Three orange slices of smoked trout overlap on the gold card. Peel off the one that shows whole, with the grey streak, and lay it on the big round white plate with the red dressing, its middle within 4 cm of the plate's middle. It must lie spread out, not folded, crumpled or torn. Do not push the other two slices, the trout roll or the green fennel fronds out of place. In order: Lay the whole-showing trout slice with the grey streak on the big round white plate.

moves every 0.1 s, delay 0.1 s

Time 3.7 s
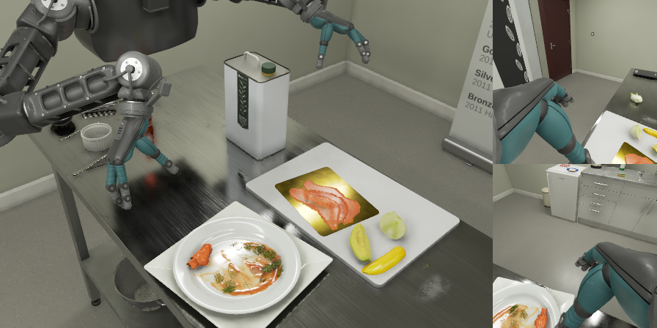C536 R452652443543589482428522434096t515488623i521606624m504606625r487607622e365634477 L562631543513582445401515499096t515512623i521394624m504394625r487393622e554629652

hold
Rm500498500
Ri498500500m500481499r500489501
Ri496500500m500456485r500458494
Ri495500500m502446462r502437467
Rm502460457r503451448
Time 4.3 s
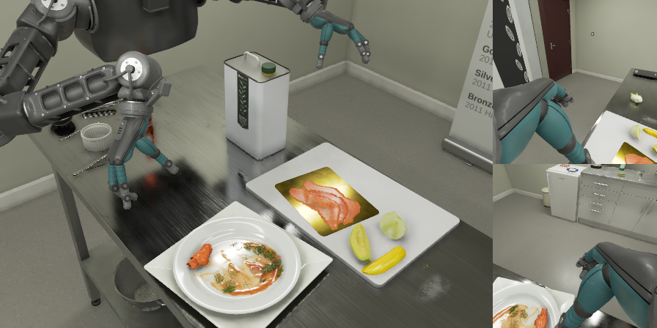C536 R452652443543589482428522434080t515488623i517606624m504560608r488561612e365634477 L562631543513582445401515499096t515512623i521394624m504394625r487393622e554629652

Ri498500500m502484470r502480458
Rr501497480
Rm500499494r500499493
Rt500501500i500499500m500500496r500500495
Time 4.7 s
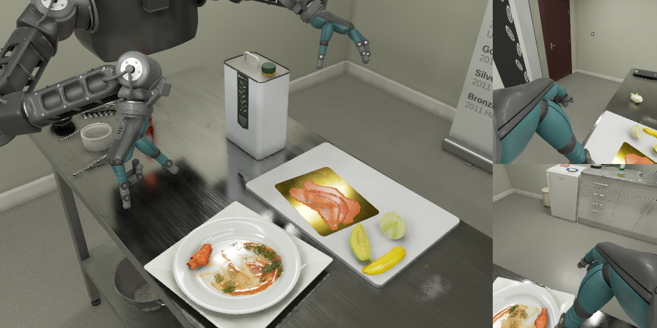C536 R452652443543589482428522434072t515488623i515605624m506544577r490540569e365634477 L562631543513582445401515499096t515512623i521394624m504394625r487393622e554629652

R507502505500499500500t500512501i500489501m500500497
R518505513499497499500t500515501i500487501
R529508522499494499500t500514501i500485501
R536510528499491498500t500513500i500486500
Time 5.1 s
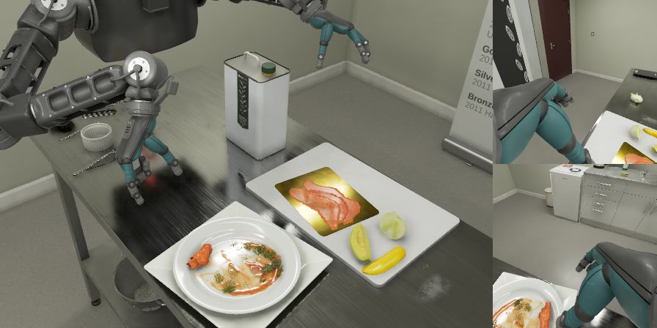C536 R459654448544588484431522431050t515502624i515591625m506544575r490540566e370636477 L562631543513582445401515499096t515512623i521394624m504394625r487393622e554629652

R540511530498489498500t500505500i500495500e524509501
R541513530497487497500t501517499i501485499m500500497r500500498e524508502
R541513530497485497500t500502500i500497500m500500499r501500500e521509503
R541514530497483497500t500514499i500485499m500500499r500500499e519509504
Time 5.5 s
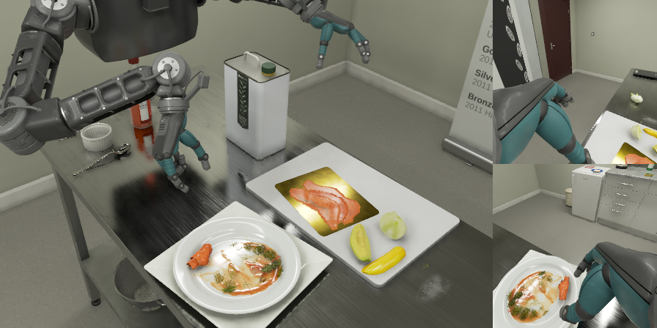C536 R477659461550586490447521418029t516516624i516577625m506544573r490540565e381640478 L562631543513582445401515499096t515512623i521394624m504394625r487393622e554629652

R539514528497482496500t499497500i499504500m500500502r500500501e516508504
R537514526497481496500e512508504
R533514524497481496500m500500501e509507504
R532513522497481496500t500498500
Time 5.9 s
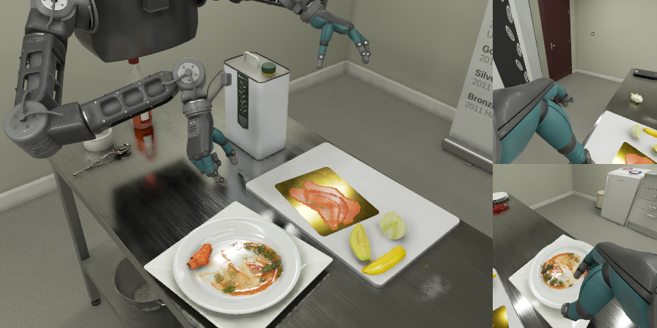C536 R493665473556583500472519406033t515514624i515580625m506544574r490540566e387643479 L562631543513582445401515499096t515512623i521394624m504394625r487393622e554629651

R530514519497481496500
R528514518497481496500
R526513517497482495500
R526513516497482495500e503502502
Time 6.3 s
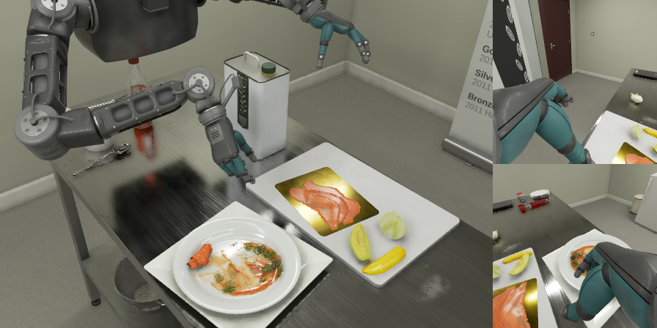C536 R506670482559580513500516401034t515513624i515580625m506544574r490540566e390646481 L562631543513582445401515499096t515512623i521394624m504394625r487393622e554629652

R525514515497481496500
R524514513497481496500
R523515512497482496500
R523516512497482496500
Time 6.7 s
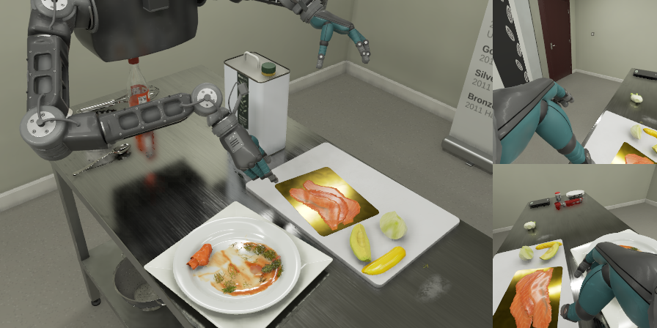C536 R517676489558577525528510405034t515513624i515580625m506544574r490540566e393647482 L562631543513582445401515499096t515512623i521394624m504394625r487393622e554629652

R523517512497481496500
R522518510497481496500
R523520509497482496500e512498501
R524523508497482496500e516497501
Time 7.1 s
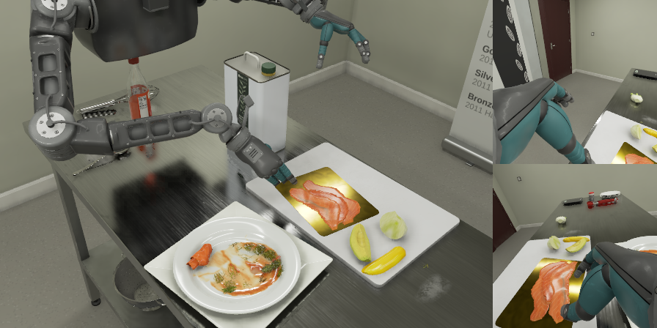C536 R526684495554575538554504416034t515513624i515580625m506544574r490540566e397648483 L562631543513582445401515499096t515512623i521394624m504394625r487393622e554629652

R522525507497484496500e517498502
R517525504498487497500
R511517501499492498500
R505507499
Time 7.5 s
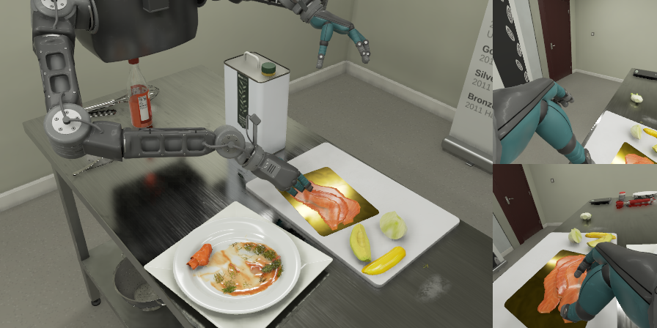C536 R534694497549574546569499428034t515513624i515580625m506544574r490540566e404647484 L562631543513582445401515499096t515512623i521394624m504394625r487393622e554629651

hold
R499500499500500500500
hold
hold
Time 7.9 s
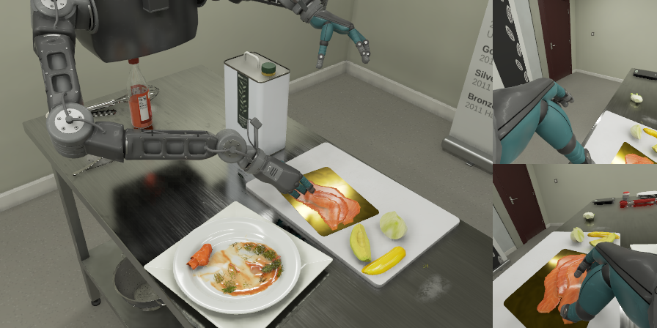C536 R534694497549574546570498428034t515513624i515580625m506544574r490540566e404647484 L562631543513582445401515499096t515512623i521394624m504394625r487393622e554629651

R501501500
R501504500
R501506501
R501506501
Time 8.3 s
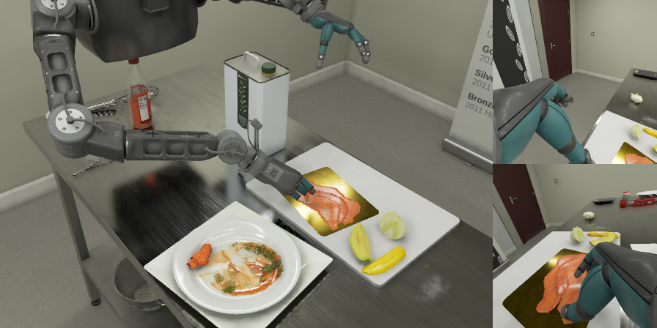C536 R535696497549574546570498428034t515513624i515580625m506544574r490540566e404647485 L562631543513582445401515499096t515512623i521394624m504394625r487393622e554629651

R501506501
R501506501500501500500
R500506501
R501505500
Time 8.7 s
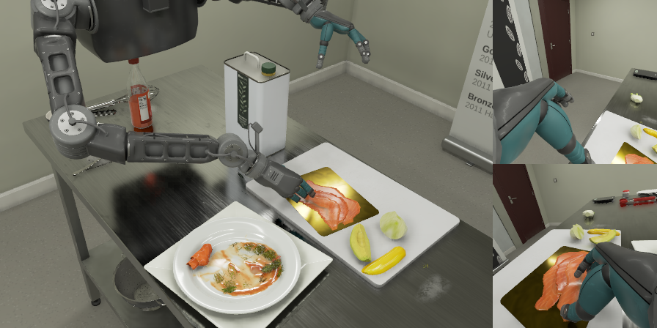C536 R535698498549574545569498428034t515513624i515580625m506544574r490540566e405649486 L562631543513582445401515499096t515512623i521394624m504394625r487393622e554629651

R501505500
R500505500
R500505500
R500505500
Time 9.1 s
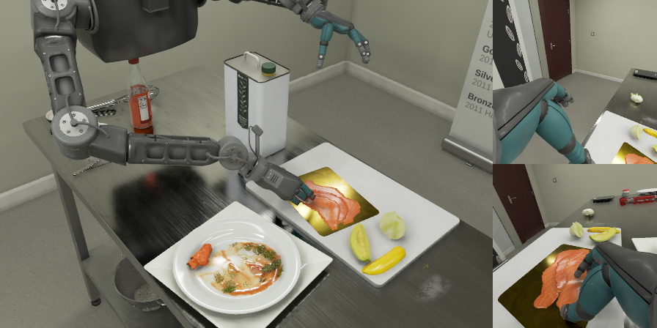C536 R535700498549574545569498428034t515513624i515580625m506544574r490540566e405650487 L562631543513582445401515499096t515512623i521394624m504394625r487393622e554629651

R500506500
R500506500
R500506500
R500500500
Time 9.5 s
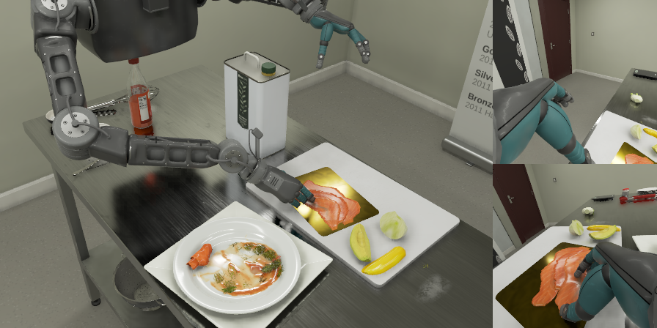C536 R535702497549574546569498428034t517513624i515580625m506544574r490540566e405650487 L562631543513582445401515499096t515512623i521394624m504394625r487393622e554629651

R499499501
Rt497500500
Rt499500500
hold
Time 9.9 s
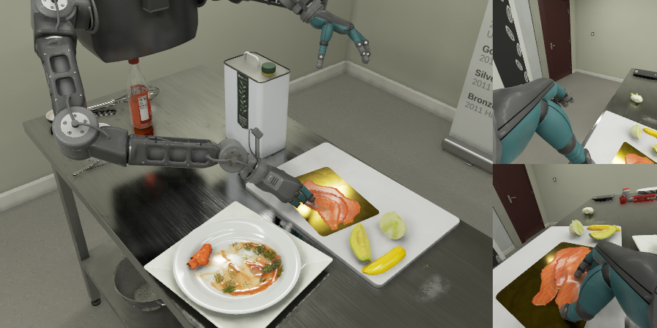C536 R535702498549574545569499428033t516514624i515580625m506544574r490540566e405650487 L562631543513582445401515499096t515512623i521394624m504394625r487393622e554629652

R500500500
hold
R500501500t498499500
R500502500
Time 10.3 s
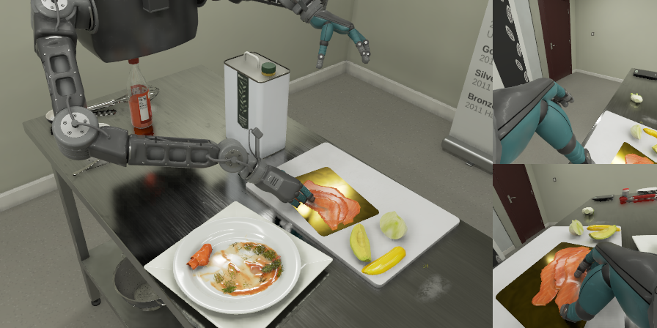C536 R535702498549574545569498428034t516513624i515580625m506544574r490540566e405650487 L562631543513582445401515499096t515512623i521394624m504394625r487393622e554629651

hold
R500502501499500500500
hold
R500502500t499502500i500498500
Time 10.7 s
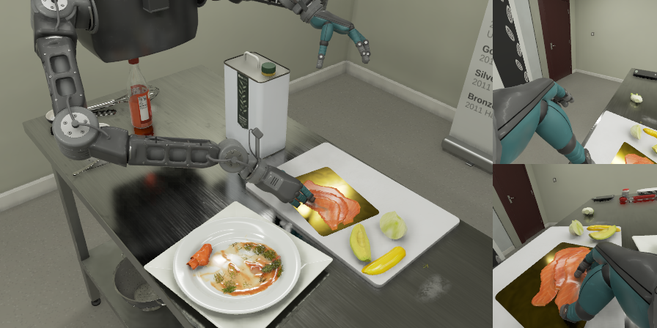C536 R535702497549574545569498428034t516513624i515580625m506544574r490540566e405651488 L562631543513582445401515499096t515512623i521394624m504394625r487393622e554629651

R501502499t499507500i500493500m500500498r500500499
Rt500510499i501491499m500500497r500500497
R502501498t499510499i501492499m500500497
R502501498t499509499i501493499m500500497r500500497
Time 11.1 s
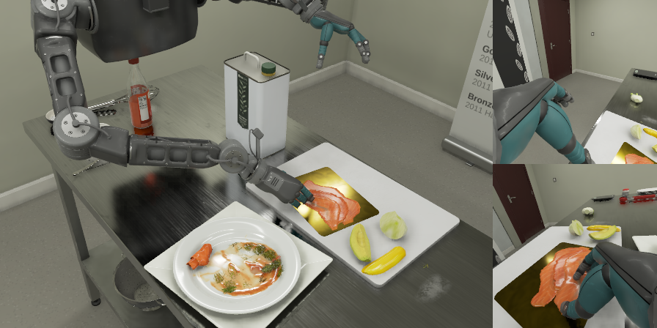C536 R536702497549575545569498428022t517521624i516572624m506544572r490540563e406650488 L562631543513582445401515499096t515512623i521394624m504394625r487393622e554629651

R502500498i500495500m500500497r500500497
R502501498t499506500i500495500m500500497
R502501498t499505500i500496500m500500497r500500497
R502501498i500496500m500500497
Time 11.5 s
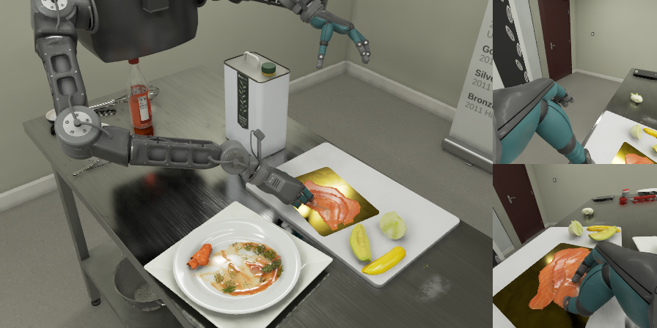C536 R536702496549575545569498428013t517527624i516566624m506544568r490540560e407650488 L562631543513582445401515499096t515512623i521394624m504394625r487393622e554629651

R502501498t498506499i500495499m500500497r500501497
R502501498t498506499i500495499m500500497
R502501498t498506499m500501498r500501498
R502501498i500497500m500501498r500501499
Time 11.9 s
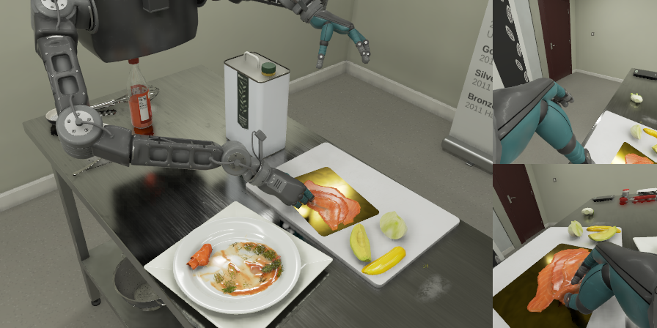C536 R537702495549575545569498428005t517532623i516561623m506544564r490541557e408650488 L562631543513582445401515499096t515512623i521394624m504394625r487393622e554629651

R502501498t499503499r500501499
R502500497t498503500i500497500r500501499
Rt498503500
R502501498t498503500i500497500
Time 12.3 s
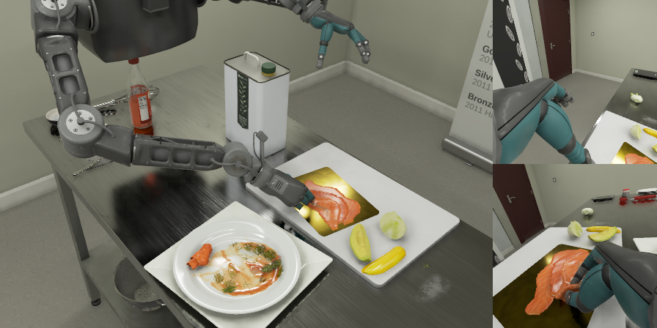C536 R538702494549575545569498428002t517535623i516558624m506545562r490543556e408649488 L562631543513582445401515499096t515512623i521394624m504394625r487393622e554629651

R502501498t499504499i500497499
R502501498i500497499
Rt499503499i501497499
Ri500498500
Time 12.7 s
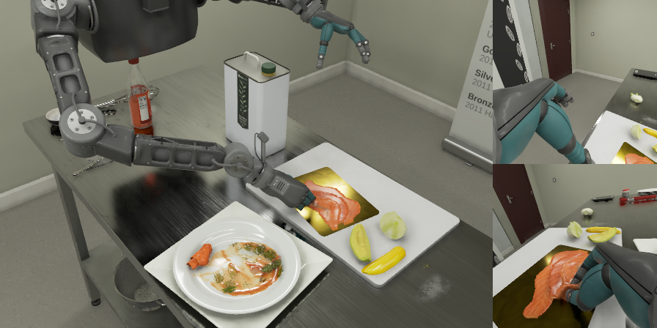C536 R539702494549575545569498428000t517537622i516556623m506545562r490543556e409649488 L562631543513582445401515499096t515512623i521394624m504394625r487393622e554629651

hold
hold
R500501500i500498500
Rt499503500
